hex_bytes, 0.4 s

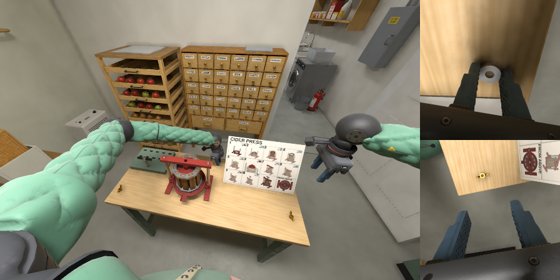R 408 450 312, 0 100 0, 17 0 99, 50. L 58 787 630, 15 99 -7, 41 0 91, 25. Camera 802, 0 67 74, 100 0 0

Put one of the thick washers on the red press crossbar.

8008008008008008008BE8028096A3800800800FF9
